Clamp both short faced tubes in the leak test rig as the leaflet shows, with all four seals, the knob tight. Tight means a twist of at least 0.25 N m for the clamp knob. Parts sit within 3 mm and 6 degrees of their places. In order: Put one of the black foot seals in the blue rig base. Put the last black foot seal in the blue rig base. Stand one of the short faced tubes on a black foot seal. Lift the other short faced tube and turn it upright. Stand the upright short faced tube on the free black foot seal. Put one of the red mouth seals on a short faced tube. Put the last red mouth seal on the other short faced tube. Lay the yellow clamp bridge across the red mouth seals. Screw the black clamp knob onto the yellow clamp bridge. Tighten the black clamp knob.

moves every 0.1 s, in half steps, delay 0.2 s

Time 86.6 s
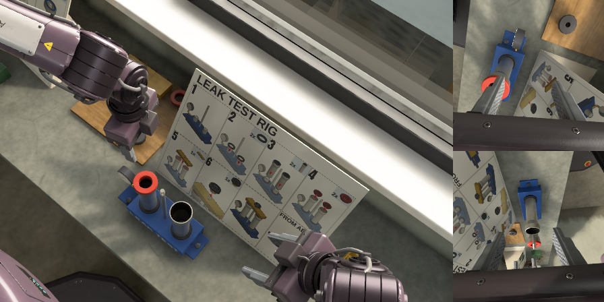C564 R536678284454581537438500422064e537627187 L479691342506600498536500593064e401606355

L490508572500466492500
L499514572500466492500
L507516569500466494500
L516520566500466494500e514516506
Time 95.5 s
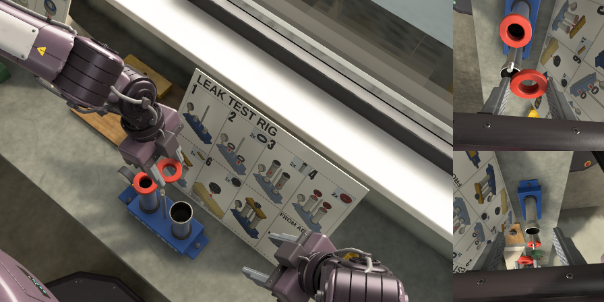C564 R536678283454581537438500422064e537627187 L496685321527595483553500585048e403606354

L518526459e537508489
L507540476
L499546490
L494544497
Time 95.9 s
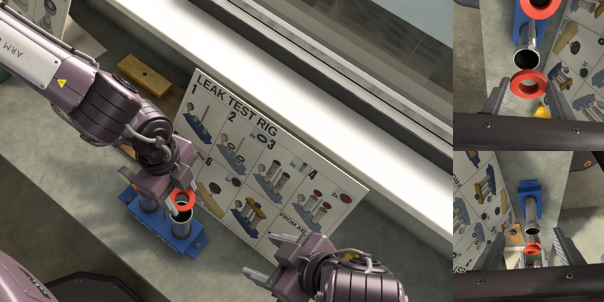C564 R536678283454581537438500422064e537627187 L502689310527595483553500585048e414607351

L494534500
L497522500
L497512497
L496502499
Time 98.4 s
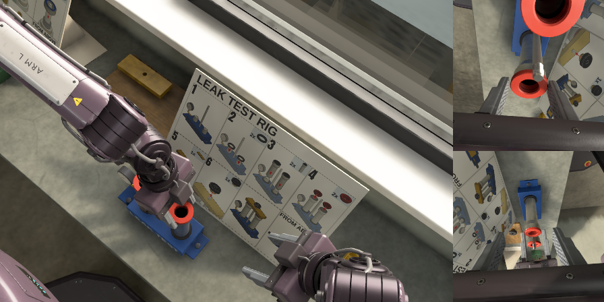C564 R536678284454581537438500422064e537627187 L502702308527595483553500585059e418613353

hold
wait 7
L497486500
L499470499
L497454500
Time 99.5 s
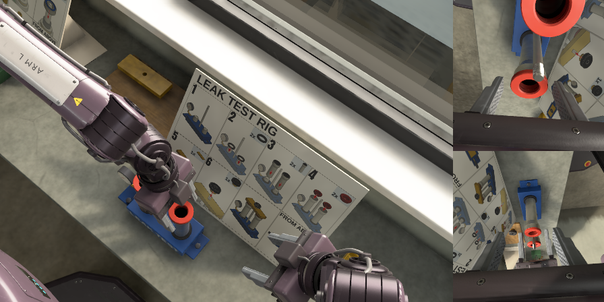C564 R536678283454581537438500422064e537627187 L501702308527595483553500585066e418613353

L494444503
L490438513
L482442527501502501500e472472492
L472458548503502506500
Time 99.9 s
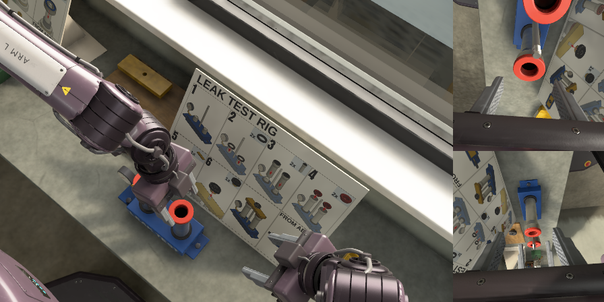C564 R536678283454581537438500422064e537627187 L501692309527595483553500585066e415609352

L464476568504502507500
L457492578504502507500
L451502581504502507500e459496507
L448504581504502507500
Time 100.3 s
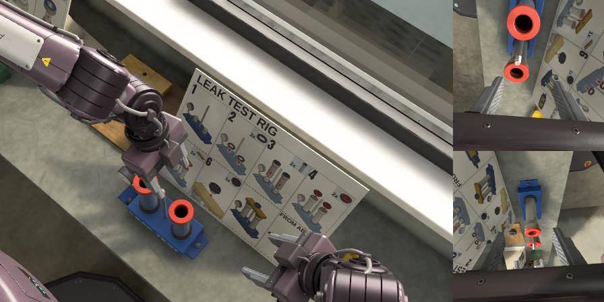C564 R536678283454581537438500422064e537627187 L495684321523596485555500584066e407605352

L448500581504502507500
L449500585506502508500
L451502587506502508500e476490499
L454504586507502507500
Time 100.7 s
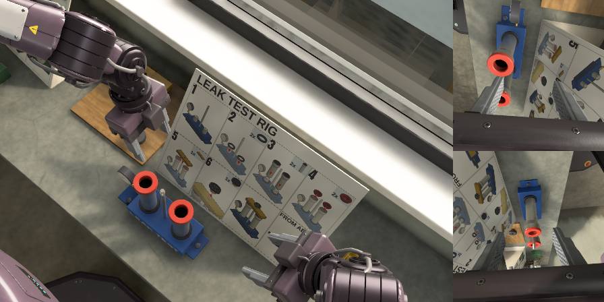C564 R536678283454581537438500422064e537627187 L483684342517598488556501583066e395604354

L455508585507502507500
L458516585506502506500
L462524584506502506500
L466536579507502507500
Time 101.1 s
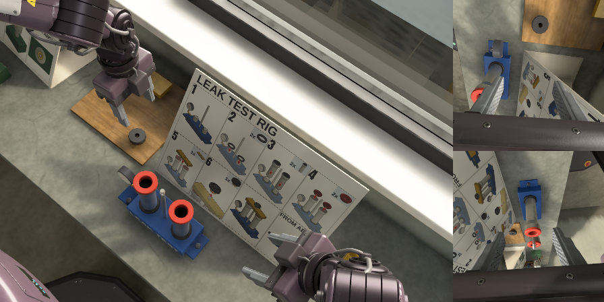C564 R536678283454581537438500422064e537627187 L476686359513599491557500582066e392603354

L473544575507502507500e516528515
L476548575507500504500
L476548578507500504500e517540523
L478550579507502504500
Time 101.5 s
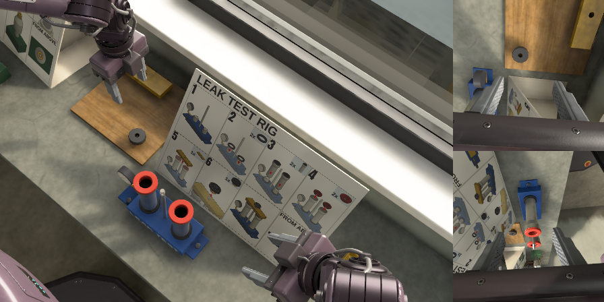C564 R536678283454581537438500422064e537628187 L469695376508600495559499581066e392607357

L479554578507502504500e526542520
L483556576507500504500
L488558572507500504500e535548515
L497558562506502503500e538556515
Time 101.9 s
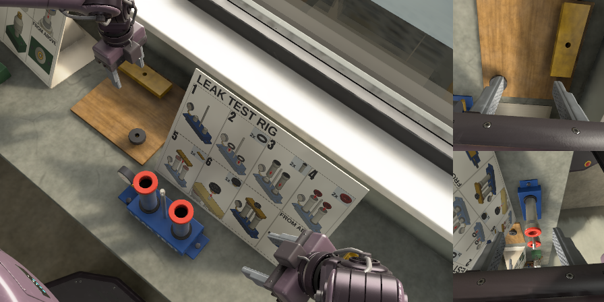C564 R536678284454581537438500422064e537627187 L465706394504600500560498580066e396615361

L504556549504500501500
L510552538e540552505
L511544528
L513538518
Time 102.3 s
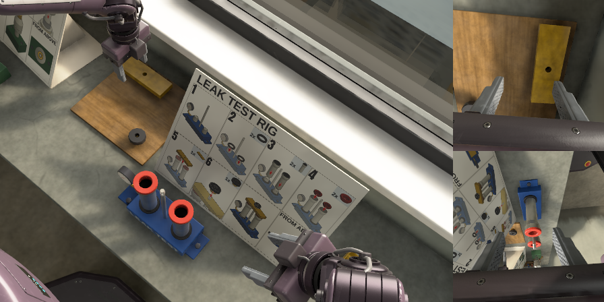C564 R536678284454581537438500422064e537627187 L466719407502600503560497580066e403626364

L513530513
L510522510
L506516508
hold
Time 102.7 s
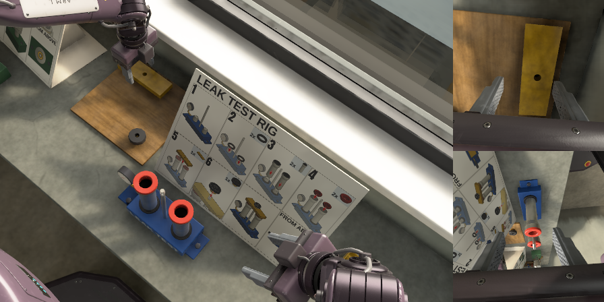C564 R536678284454581537438500422064e537628187 L469727411502600503560496580066e410634364

hold
hold
hold
L499504501
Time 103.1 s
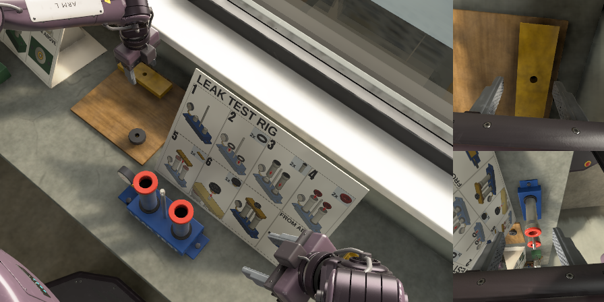C564 R536678284454581537438500422064e537628187 L470729412502600503560496580066e412636363

L500510506
L500514506
L497518503e514528497
L497520500
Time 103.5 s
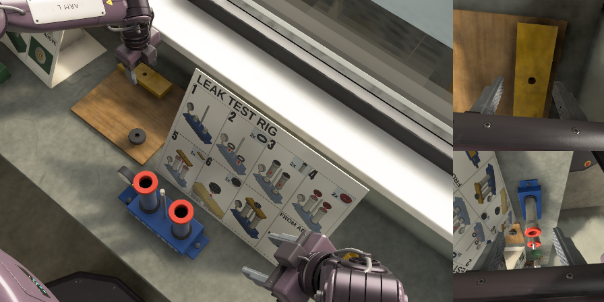C564 R536678284454581537438500422064e537628187 L470730413502600503560496580066e413637363

L496520499
L497518497
L497518497
L499512499
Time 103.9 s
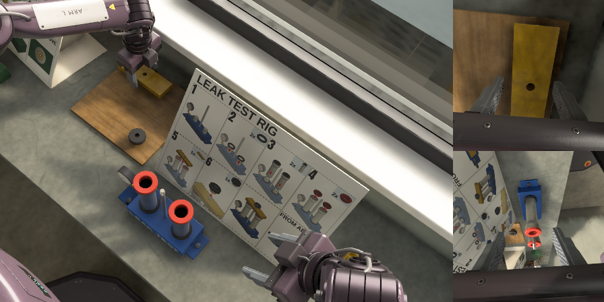C564 R536678284454581537438500422064e537628187 L470735413502600503560496580066e414641363

L496508499
hold
hold
hold
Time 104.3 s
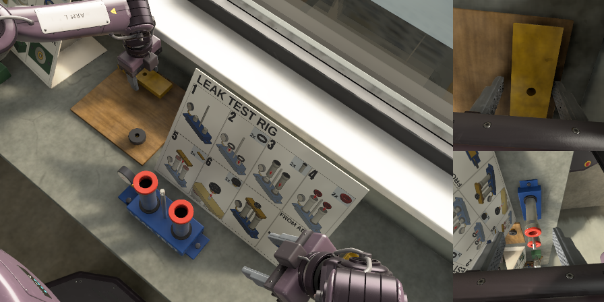C564 R536678284454581537438500422064e537628187 L470738413502600503560496580066e415643363

L496500499500500500460
L496500499500500500460
L497500497500500500460
hold
hold
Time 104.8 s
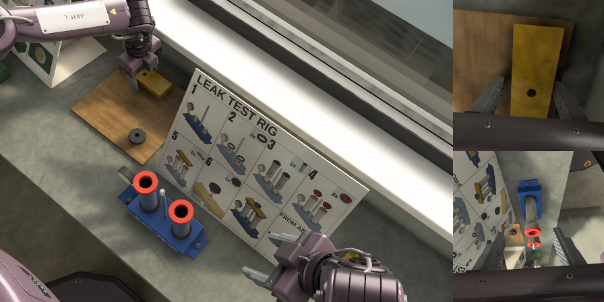C564 R536678284454581537438500422064e537628187 L470738413502600503560496580066e415643363

L496498499500500500460
L496498499500500500490
L496498499500500500490
L496498499500500500490
hold
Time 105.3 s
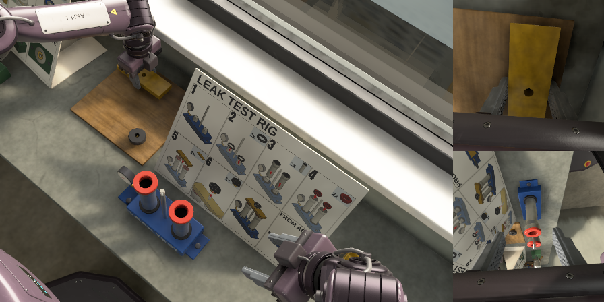C564 R536678284454581537438500422064e537628187 L470738413502600503560496580051e415643363

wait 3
L494490497
L493478496
L490466490
L484460482
L477452472
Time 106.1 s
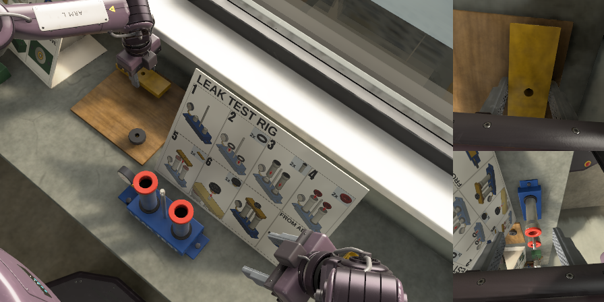C564 R536678284454581537438500422064e537628187 L470735413502600503560496580051e414641363

L473446462
L467442456
L466438449
L473438442
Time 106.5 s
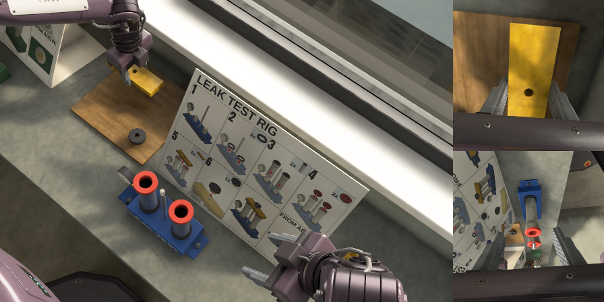C564 R536678284454581537438500422064e537628187 L464724405502600504560496580051e400632366

L483440435
L494444432e479466490
L502444429499502501500e493454484
L507444428e498452482
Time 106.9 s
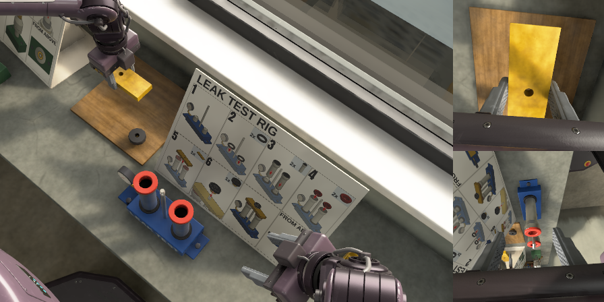C564 R535678284454581537438500422064e537628187 L460712394502600504560496580051e391627365

L508444426e503450477
L507446425497500500500e506454477
L508446424e508452475
L510446425497500500500e510452473
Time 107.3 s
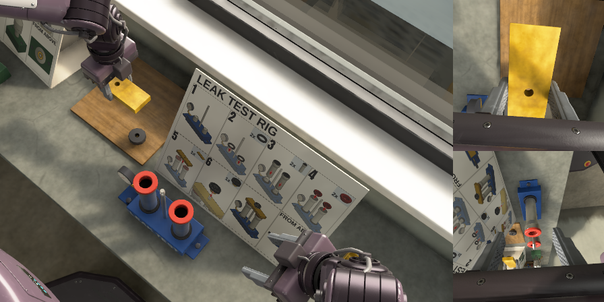C564 R536678284454581537438500422064e537628187 L462701378502600503560496580051e389616362

L510446425e513450467
L515452425499502501500
L522460426
L532472428e537474474
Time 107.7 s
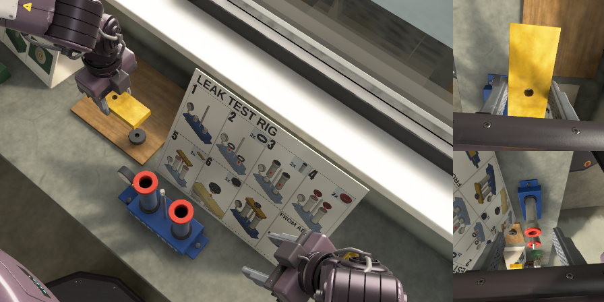C564 R536678284454581537438500422064e537628187 L464690362501600502561497580051e389605355

L539484426497500500500e544468467
L542492426
L545494426
L546496428
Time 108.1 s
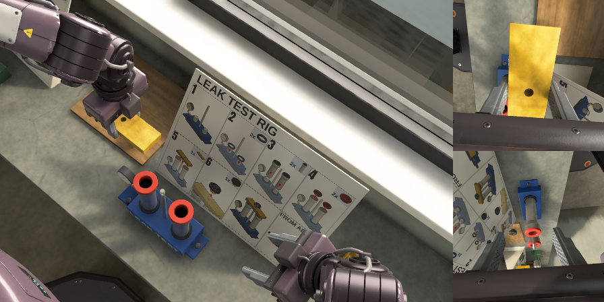C564 R536678284454581537438500422064e537628187 L472685346500600501561499579051e396599349

L546494428e559494474
L548492426
L548492426
L539500438
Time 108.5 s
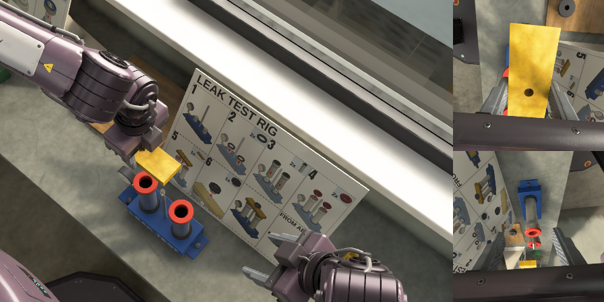C564 R536678284454581537438500422064e537628187 L483684329500600501561499579051e408598345

L528510452
L515520473
L506526486
L499526496
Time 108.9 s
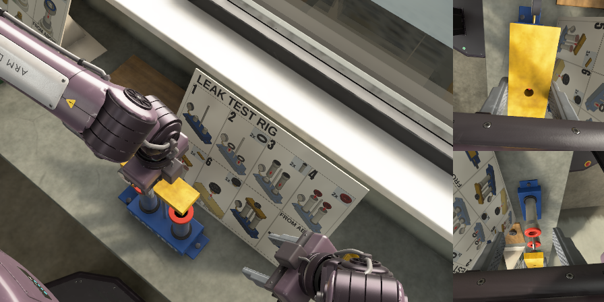C564 R536678283454581537438500422064e537628187 L491686317500600501561499579051e419598340

L497520497e510506499
L496510499
hold
hold
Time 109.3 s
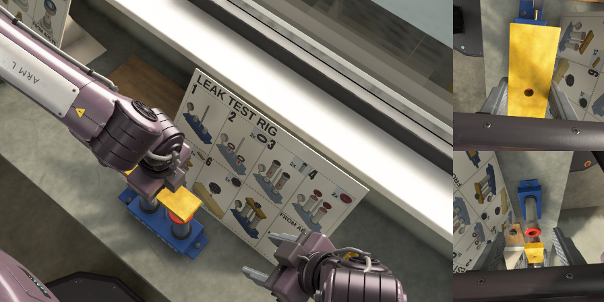C564 R536678284454581537438500422064e537628187 L492692316500600501561499579051e422601340

hold
L497498500501500499500
L497498500503500497500
L496498501503500497500
L496500501
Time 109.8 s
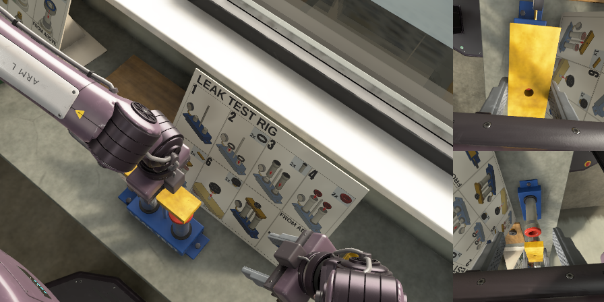C564 R536678284454581537438500422064e537628187 L492692316501600502561498579051e422601340

L496500501501500499500
L496500501
L497502500
L496502499
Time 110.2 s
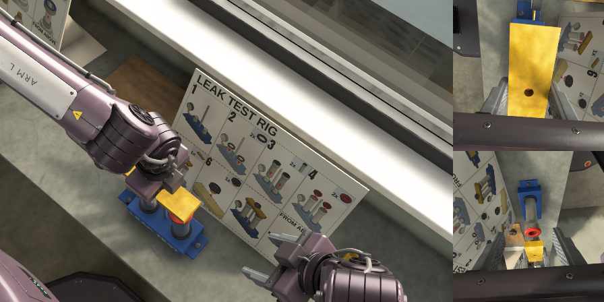C564 R536678284454581537438500422064e537628187 L492693316502600503561496579051e421601340

L496502499
hold
L494500500
hold
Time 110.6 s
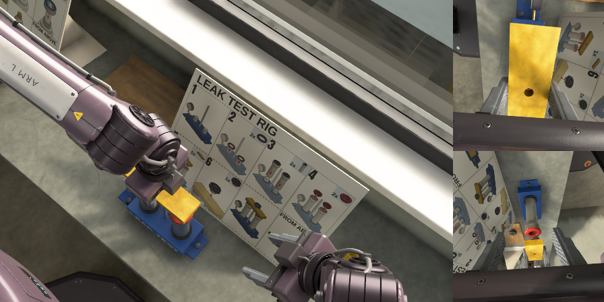C564 R536678283454581537438500422064e537628187 L492694316502600503561496579051e422601341

hold
L497496500
hold
L499498499
L497500497
L497504497
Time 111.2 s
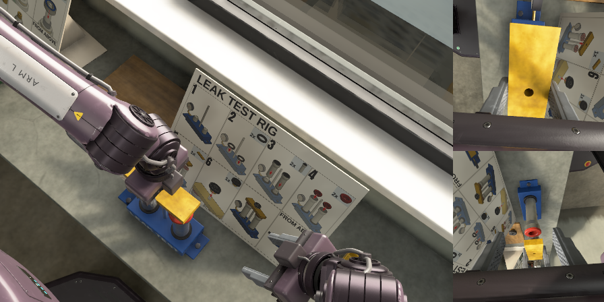C564 R536678284454581537438500422064e537628187 L492694316502600503561496579051e422602341

L499506499
L497508500
L496508499
L497508497
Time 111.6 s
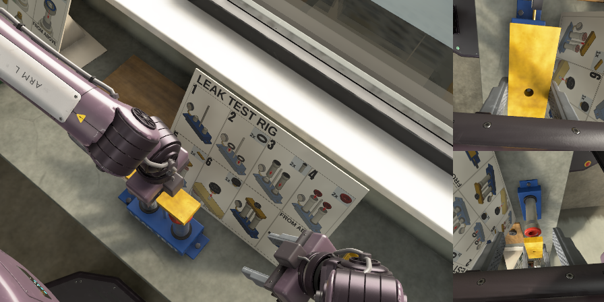C564 R536678283454581537438500422064e537628187 L492696316502600503561496579051e422602341

L499508499
L499508499
L497506500
L497506500500500500500
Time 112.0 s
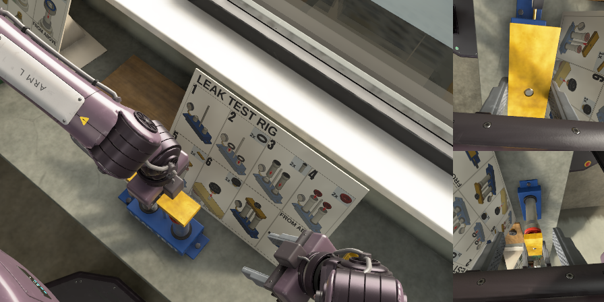C564 R536678283454581537438500422064e537628187 L492698316502600503561496579051e423604342

L496506499
L496504499
L497502500
L497502500
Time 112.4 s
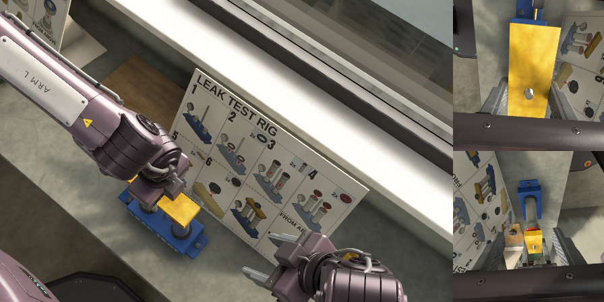C564 R536678284454581537438500422064e537628187 L492700316502600503561496579051e424605342

L497502500
hold
hold
L496498499
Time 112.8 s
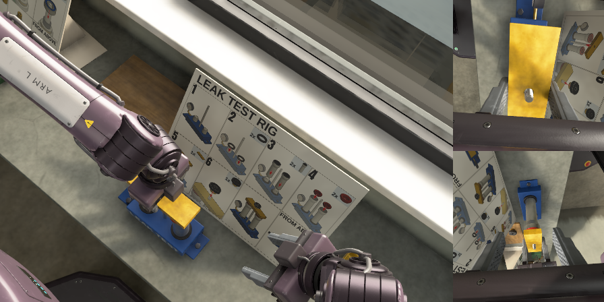C564 R536678284454581537438500422064e537628187 L492702316502600503561496579051e425605342

hold
hold
L497500500500500500514
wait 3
L497498500
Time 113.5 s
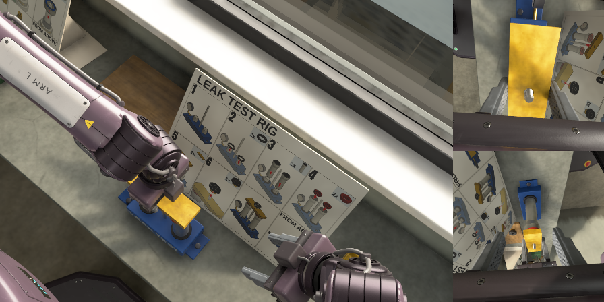C564 R536678283454581537438500422064e537628187 L492702316502600503561496579059e425605342

hold
hold
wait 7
L499486499
L499470499
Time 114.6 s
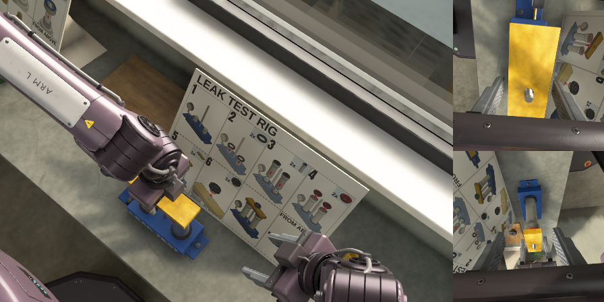C564 R536678283454581537438500422064e537628187 L492702316502600503561496579065e425605342

L496454499
L494444500e484472485
L490440513500496500500
L483444526500492500500
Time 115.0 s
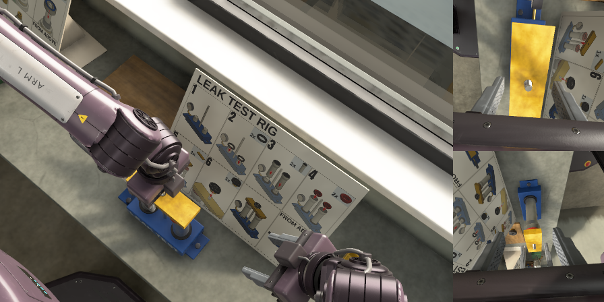C564 R536678283454581537438500422064e537628187 L492694316502600503561496579065e423603341

L475462545499486501500
L466484562499480501500
L461500577497476500500
L457508581497474500500e458508528
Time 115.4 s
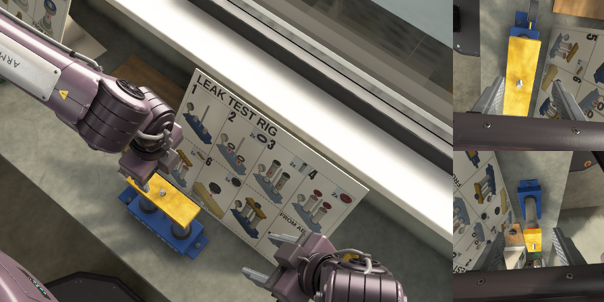C564 R536678283454581537438500422064e537628187 L488684324501600503554497584065e416598341

L455508582499474501500
L457506581499474501500
R497498497 L458512577499474501500
L461522574499476501500
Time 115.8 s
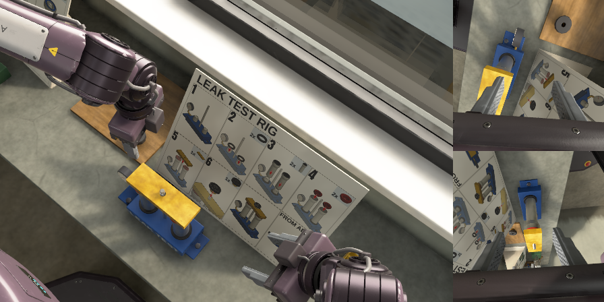C564 R536678284454581537438500422064e537628187 L480686342501600501537499593065e406600348

L471538567499480501500
L479554558500482500500e497526520
L486568548500486500500
L489576540500490500500
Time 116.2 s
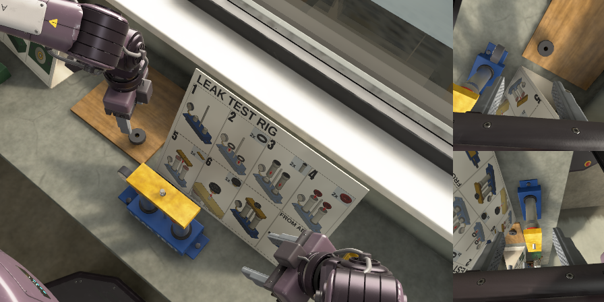C564 R536678284454581537438500422064e537628187 L473693357499600499520501598065e399605354

L490582530501492499500
L493584521501494499500
L494578511e520538514
L496568504501498499500
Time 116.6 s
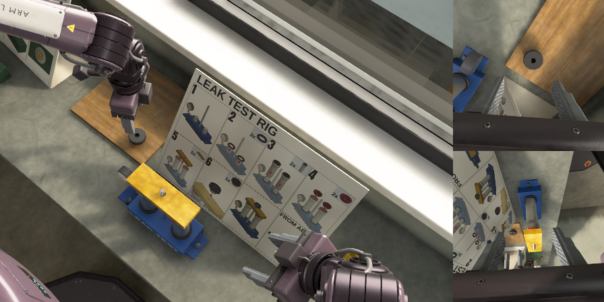C564 R536678284454581537438500422064e537628187 L471710366500600499513501599065e400613359

L497558500
L497548500e510544516
L497536500500500500500
L496524501
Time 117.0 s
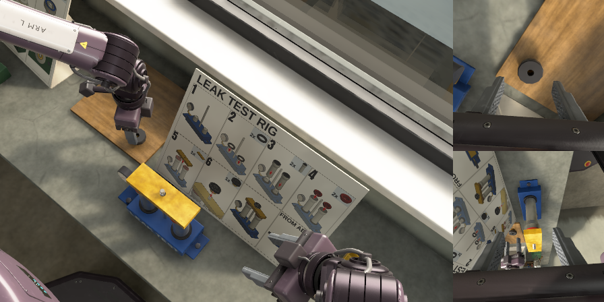C564 R536677283454581537438500422064e537628187 L471726367500600500511500599065e403623362

L497510500
hold
hold
hold
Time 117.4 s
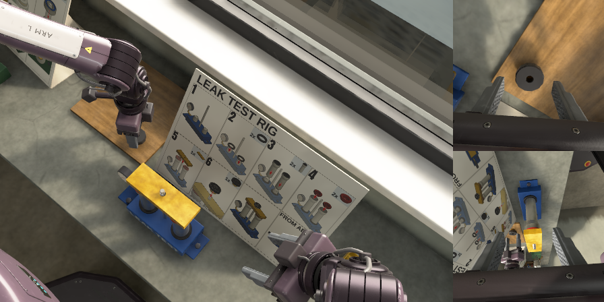C564 R536678284454581537438500422064e537628187 L471729367500600500511500599065e404625363

L496506501500500500490
L496516501
L496526501
L496528501
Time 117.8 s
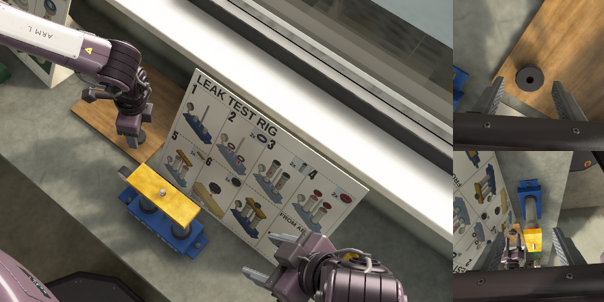C564 R536678283454581537438500422064e537628187 L471731367499600500511501599065e404626363

L497524500
L497518500
hold
hold
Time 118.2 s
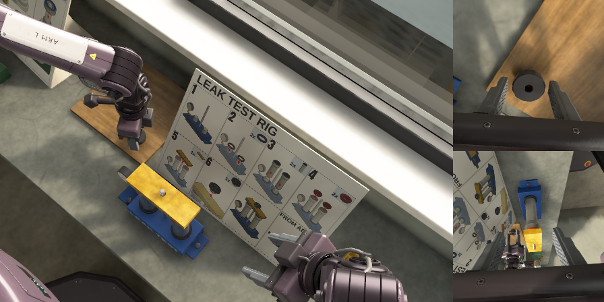C564 R536678284454581537438500422064e537628187 L471737367499600500511501599055e405630364

L497498500
hold
L497498500500500500460
L497498500500500500460
L497500500500500500460
hold
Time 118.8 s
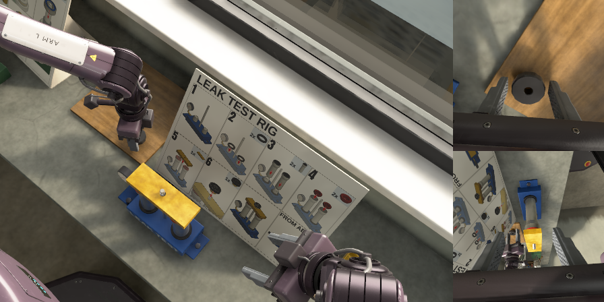C564 R536678284454581537438500422064e537628187 L470737368499600500511500599055e405630364

L496500499500500500460
L496500499500500500490
L497500500500500500490
L497500500500500500490
hold
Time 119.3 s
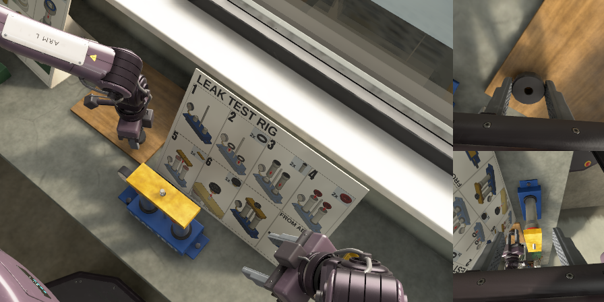C564 R536678283454581537438500422064e537628187 L470737368499600500511501599043e405630364

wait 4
L497486500
L497472500
L499454499
L497442497
L497426497e489460489
